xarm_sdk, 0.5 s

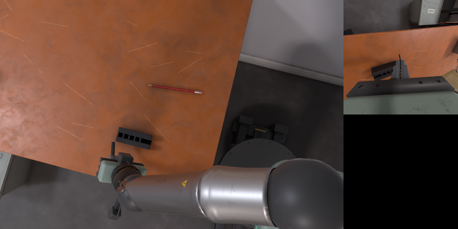R 580 22 94, 45 -16 -88, 90 8 44, 2. Camera 428 -53 957, 4 -10 -99, -97 -26 -1
arm.set_servo_cartesian([579.9, 22.3, 94.3, 153.5, 10.4, 89.7])
arm.set_gripper_position(12)

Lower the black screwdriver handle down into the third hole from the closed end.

arm.set_servo_cartesian([566.2, -12.1, 115.6, 154.3, -24.0, 58.3])
arm.set_gripper_position(0)
